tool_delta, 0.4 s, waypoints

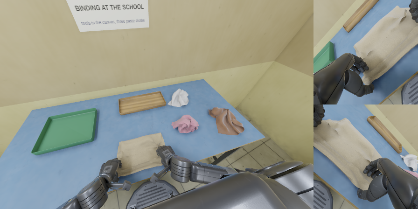R 31 647 190, 0 100 0, -43 0 90, 48, tips 15 14 125, 21 78 126, 4 77 125, -13 77 122, -28 81 109. L -200 647 129, 0 100 -1, 11 0 -99, 43, tips 15 -16 125, 21 -73 126, 4 -75 125, -13 -76 122, -28 -77 109. Base. Camera 663, 0 72 69, 100 0 0

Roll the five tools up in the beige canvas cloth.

R500500500500500500487t500506500i500491500m500492500r500492500l500494500 L500500500500500500485t499493500i500511500m500508500r500510500l500508500
